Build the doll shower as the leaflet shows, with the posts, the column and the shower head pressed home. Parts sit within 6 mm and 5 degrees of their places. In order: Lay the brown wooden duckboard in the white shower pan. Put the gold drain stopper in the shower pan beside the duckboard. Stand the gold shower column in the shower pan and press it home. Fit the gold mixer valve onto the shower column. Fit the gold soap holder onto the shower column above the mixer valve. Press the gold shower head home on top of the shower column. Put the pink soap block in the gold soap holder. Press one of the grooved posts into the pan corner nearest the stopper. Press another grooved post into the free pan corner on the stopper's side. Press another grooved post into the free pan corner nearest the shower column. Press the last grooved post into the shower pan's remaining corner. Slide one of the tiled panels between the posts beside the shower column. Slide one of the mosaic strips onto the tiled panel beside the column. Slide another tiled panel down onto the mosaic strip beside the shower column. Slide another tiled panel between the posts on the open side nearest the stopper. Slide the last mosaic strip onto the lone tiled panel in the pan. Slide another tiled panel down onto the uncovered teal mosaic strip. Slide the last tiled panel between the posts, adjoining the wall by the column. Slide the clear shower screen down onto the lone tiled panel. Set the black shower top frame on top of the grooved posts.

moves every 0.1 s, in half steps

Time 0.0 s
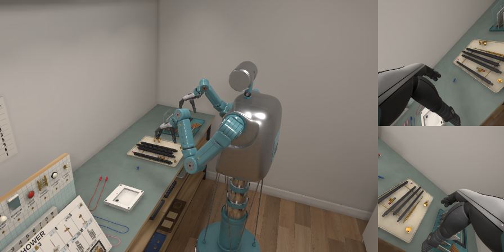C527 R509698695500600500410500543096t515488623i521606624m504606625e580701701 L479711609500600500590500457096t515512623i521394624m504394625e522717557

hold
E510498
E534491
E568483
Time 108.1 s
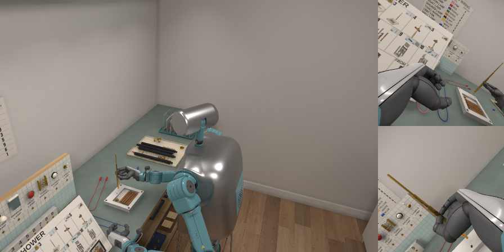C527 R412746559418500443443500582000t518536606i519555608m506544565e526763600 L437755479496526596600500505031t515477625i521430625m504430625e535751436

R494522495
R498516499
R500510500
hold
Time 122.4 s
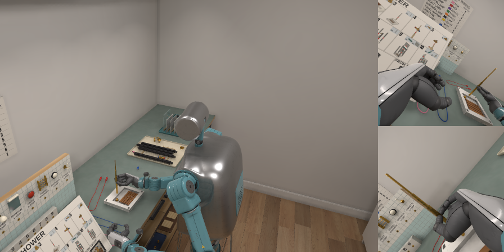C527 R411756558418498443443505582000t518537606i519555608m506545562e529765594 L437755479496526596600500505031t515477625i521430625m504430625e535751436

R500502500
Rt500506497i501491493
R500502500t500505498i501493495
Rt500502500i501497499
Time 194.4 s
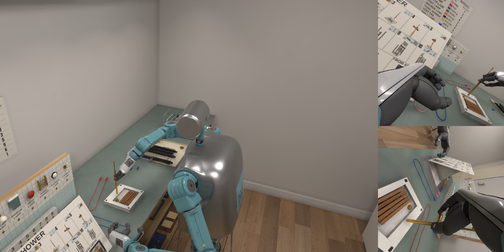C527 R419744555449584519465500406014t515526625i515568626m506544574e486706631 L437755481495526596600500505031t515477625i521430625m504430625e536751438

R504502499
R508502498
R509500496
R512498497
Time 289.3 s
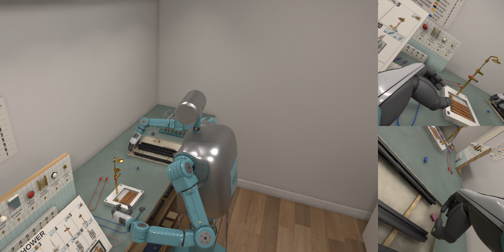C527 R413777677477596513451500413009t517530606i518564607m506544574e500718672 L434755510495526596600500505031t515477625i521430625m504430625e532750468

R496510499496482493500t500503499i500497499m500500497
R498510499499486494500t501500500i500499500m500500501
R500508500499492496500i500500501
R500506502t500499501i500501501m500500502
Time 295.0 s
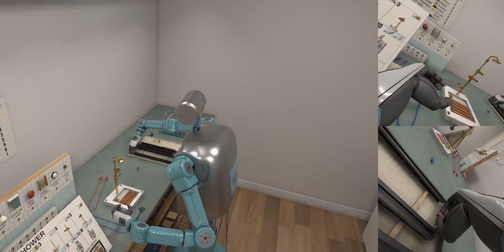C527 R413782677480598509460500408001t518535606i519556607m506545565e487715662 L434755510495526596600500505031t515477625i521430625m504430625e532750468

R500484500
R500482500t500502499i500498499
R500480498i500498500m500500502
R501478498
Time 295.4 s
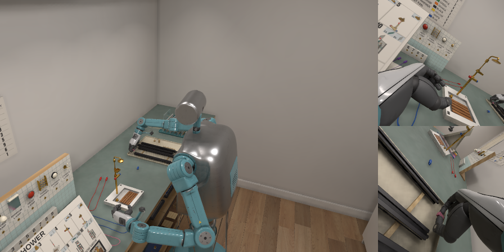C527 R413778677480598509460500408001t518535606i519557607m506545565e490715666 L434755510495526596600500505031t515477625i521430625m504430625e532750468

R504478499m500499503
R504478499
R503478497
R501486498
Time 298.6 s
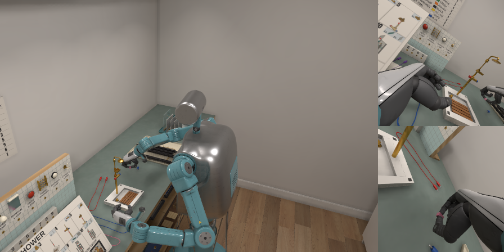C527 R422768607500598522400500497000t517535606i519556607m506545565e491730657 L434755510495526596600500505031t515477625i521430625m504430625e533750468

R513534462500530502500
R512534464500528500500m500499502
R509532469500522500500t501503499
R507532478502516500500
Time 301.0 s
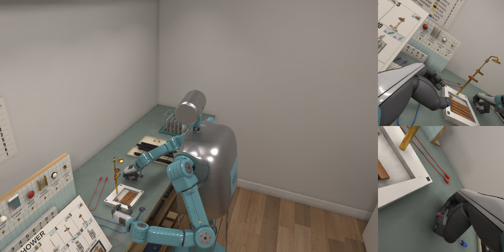C527 R425783599504598522402500520000t518535606i519556607m506544567e490739643 L434755510495526596600500505031t515477625i521430625m504430625e532750468

hold
R500504500
hold
R500504500
R500500500
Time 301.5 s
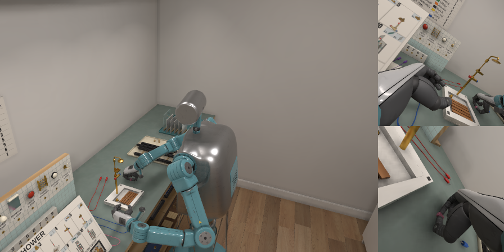C527 R425784599504598522402500520000t518535606i519556607m506544567e491739643 L434755510495526596600500505031t515477625i521430625m504430625e532750468

hold
hold
Rm500500499
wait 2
Rt500501499i500499499
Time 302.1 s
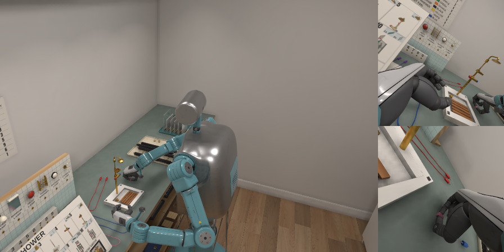C527 R425784599504598522402500520000t518535606i519556607m506544566e491739643 L434755510495526596600500505031t515477625i521430625m504430625e532750468

R500500502t499500500i500499500m500500501
Rt500499500i500501500
Rt500498500i500502500
Rt501497500i500503500
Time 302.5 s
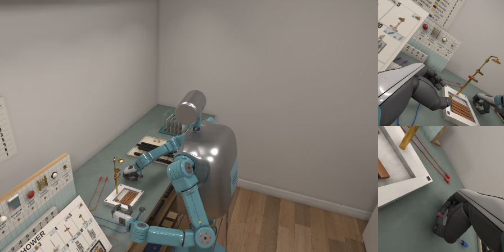C527 R425784599504598522402500520002t517533606i519558607m506544567e491739643 L434755510495526596600500505031t515477625i521430625m504430625e532750468

Rt500497500i499503500
Rt500492501i499509500m500500503
Rt500494501i499509500m500500505
Rt500496500i499507500m500500506
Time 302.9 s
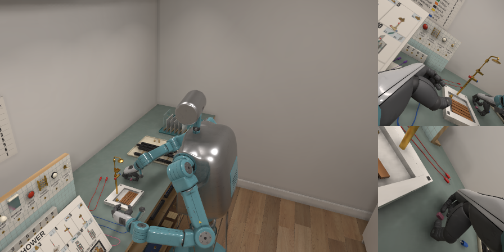C527 R425784599504598522402500520013t517526607i518566607m506543570e491739643 L434755510495526596600500505031t515477625i521430625m504430625e532750468

hold
hold
Rm500500501
Rm500500501
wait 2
R500496500
R500492500
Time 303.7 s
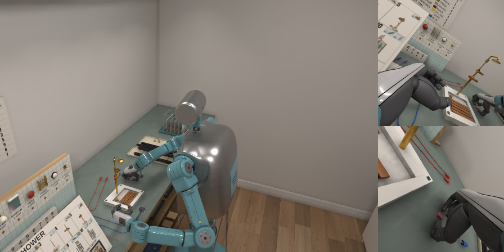C527 R425784599504598522402500520014t518526607i517568608m506543574e491739643 L434755510495526596600500505031t515477625i521430625m504430625e532750468

R500486500
R500480500
R500478498502496500500
R500478498504490501500
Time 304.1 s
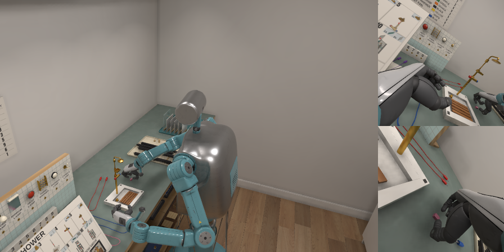C527 R425780599504598522402500520014t518526607i517568608m506543574e490738643 L434755510495526596600500505031t515477625i521430625m504430625e532750468

R500482498507482502500
R500486498507476502500
R501490496509472502500
R501492496511468501500
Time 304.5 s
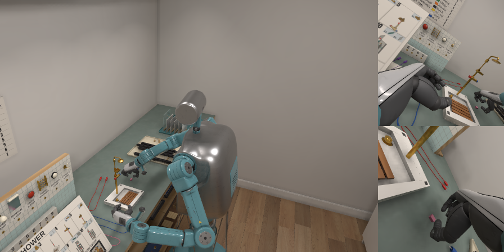C527 R425776598498596528400498503014t517526607i517568608m506543574e490736646 L434755510495526596600500505031t515477625i521430625m504430625e532750468

R501494496513466501500
R501494496511466503500
R500492498511466503500e500480525
R501492498511466503500
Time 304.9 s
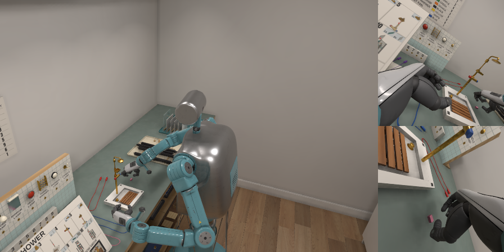C527 R425775598489593535403497477014t517526607i517568608m506543574e490733651 L434755510495526596600500505031t515477625i521430625m504430625e532750468

R501494498511468503500
R503494495511466501500
R501494498511466501500
R500494498511466503500
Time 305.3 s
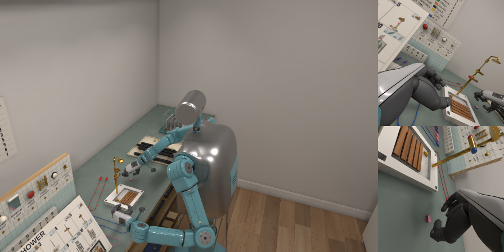C527 R425773597478590538411498454014t517526607i517568608m506543574e490729655 L434755510495526596600500505031t515477625i521430625m504430625e532750468

R500496500511468503500
R501498498510468506500
R502502500510466508500
R502504501509466510500e511482526
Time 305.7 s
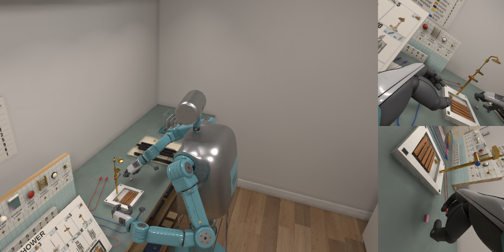C527 R424773597466586539423499436014t517526607i517568608m506543574e492726660 L434755510495526596600500505031t515477625i521430625m504430625e532750468

R500506502509468510500
R500508502507468511500
R500510502507468513500
R501510504507468513500
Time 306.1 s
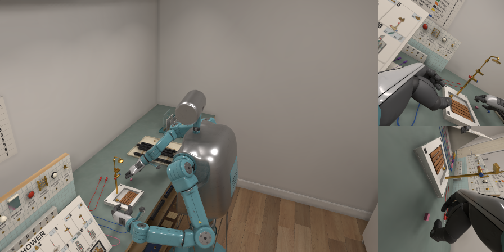C527 R424774597451580534441498419014t517526607i517568608m506543574e495724665 L434755510495526596600500505031t515477625i521430625m504430625e532750468

R501512504507468513500
R499510504507468513500
R500508502507472511500
R500508502506476509500
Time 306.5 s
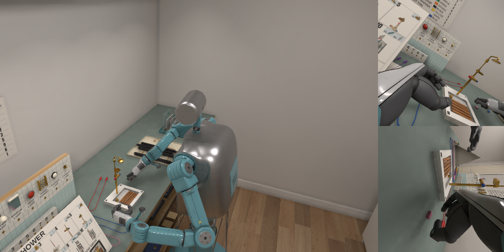C527 R424776597435572524464499407014t517526607i517568608m506543574e498722669 L434755510495526596600500505031t515477625i521430625m504430625e532750468

R500506502504482507500
R499504502503490503500
R498502500502496501500
R500500500
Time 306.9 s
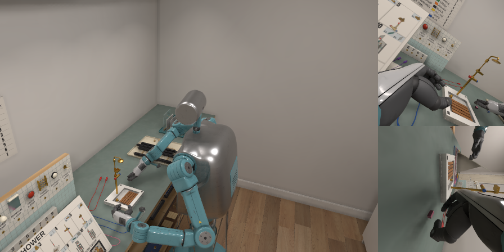C527 R423777598431569520473500404014t517526607i517568608m506543574e498721670 L434755510495526596600500505031t515477625i521430625m504430625e532750468

hold
hold
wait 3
R500504500498498500500
R500506500498496500500
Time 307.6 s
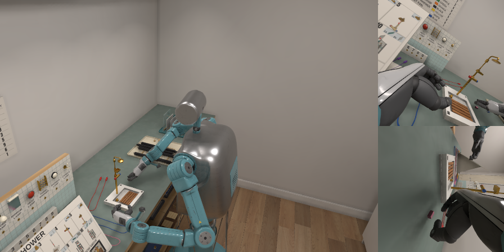C527 R423777598431569520473500404014t517526607i517568608m506543574e499721670 L434755510495526596600500505031t515477625i521430625m504430625e532750468

R500512502500494500500
R499516502500492500500
R499516502500492500500
R500514502
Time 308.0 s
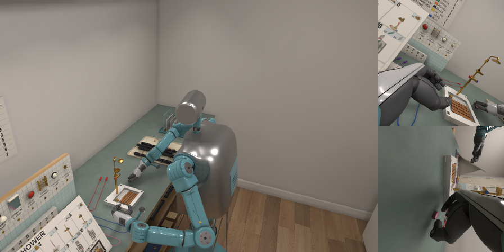C527 R423780598430569516478500402014t517526607i517568608m506543574e499721670 L434755510495526596600500505031t515477625i521430625m504430625e532750468

R500510502
R500506500
hold
hold
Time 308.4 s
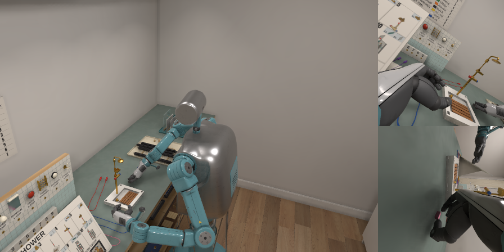C527 R423781598430569515479500402014t517526607i517568608m506543574e499722670 L434755510495526596600500505031t515477625i521430625m504430625e532750468

hold
R500502500
hold
R500502500
R500504500
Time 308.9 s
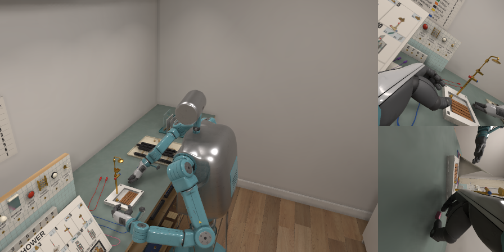C527 R423782598430569515479500402014t517526607i517568608m506543574e499722670 L434755510495526596600500505031t515477625i521430625m504430625e532750468

hold
R500504500
hold
R500504500
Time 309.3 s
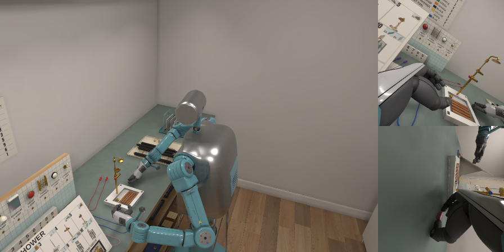C527 R423782598430569515479500402014t517526607i517568608m506543574e499722670 L434755510495526596600500505031t515477625i521430625m504430625e532750468

hold
R500504500
R500504500
R500500500
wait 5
Rt500503500i500497500
Rt501505500i501495500
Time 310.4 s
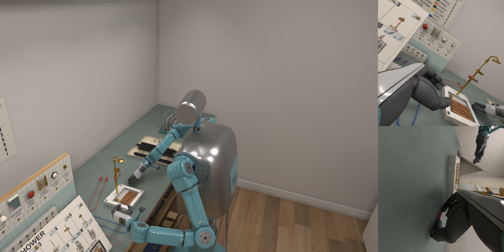C527 R423783598430569515479500402013t517527606i517567608m506543574e499722670 L434755510495526596600500505031t515477625i521430625m504430625e532750468

hold
Ri501495500
Ri500495500
Rt500502500i500495500
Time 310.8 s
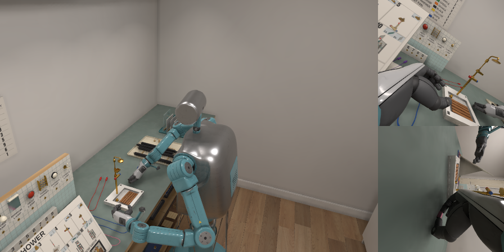C527 R423782598430569515479500402007t517531606i518561608m506543574e499722670 L434755510495526596600500505031t515477625i521430625m504430625e532750468

Rt500498500i500499500
Rt500500499i500499499m500500499
Rm500500497
Rt500503499i500498499
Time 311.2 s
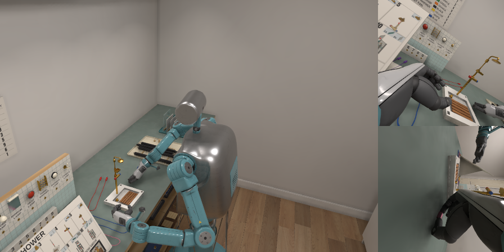C527 R423783598430569515479500402007t517530606i518561607m506544572e499722670 L434755510495526596600500505031t515477625i521430625m504430625e532750468

Rm500500497
Rm500500497
hold
R500500500i500497499m500500498
R500496500
